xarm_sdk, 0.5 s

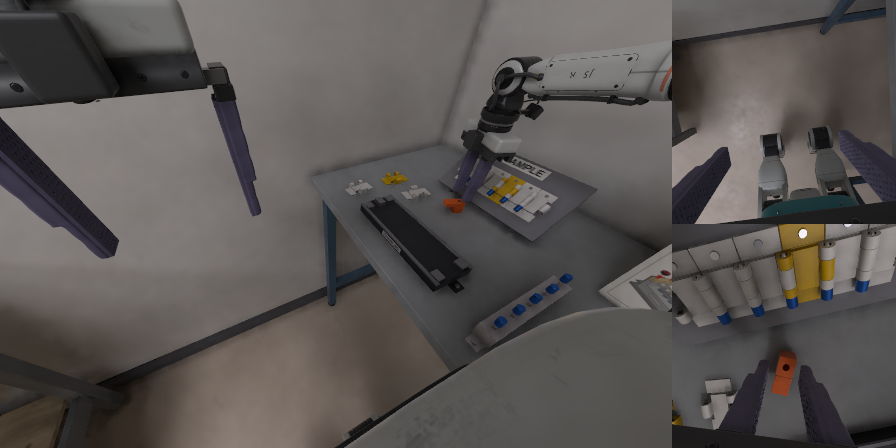R 442 -556 62, 0 0 -100, -93 36 0, 36. L 371 31 248, 0 0 -100, 0 -100 0, 128. Base. Head -26 43. Camera 145 -36 405, 66 -32 -68, -44 -90 0
right.set_servo_cartesian([442.4, -555.6, 62.2, -179.9, 0.2, -111.4])
right.set_gripper_position(237)
left.set_servo_cartesian([371.0, 30.6, 248.4, 179.8, 0.0, 0.2])
left.set_gripper_position(850)
base.move(0.0, 0.0, 0.0)
head.move(-25.8, 42.9)

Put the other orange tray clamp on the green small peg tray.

right.set_servo_cartesian([439.8, -554.7, 33.3, -179.9, 0.1, -116.2])
left.set_servo_cartesian([371.0, 30.6, 248.5, 179.8, 0.0, 0.2])
base.move(-0.2, 0.0, 0.0)
head.move(-25.6, 42.9)
